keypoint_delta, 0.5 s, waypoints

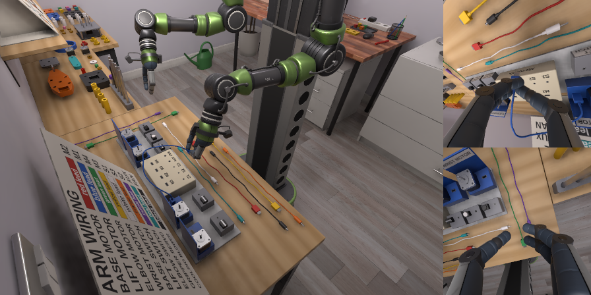R -274 548 901, -11 98 -14, -39 8 92, 20, tips 0 -19 146, 12 18 147, -12 18 147. L -82 584 587, -41 89 17, 7 22 -97, 0, tips 0 5 142, 12 2 143, -12 -14 148. Base. Camera 1502, 1 70 72, 100 -2 0

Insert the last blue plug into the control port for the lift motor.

R500500500501500496498501504t500500500i500500500m500500500 L491530441408431462409436462t500482489i500512493m500523489 B500500500
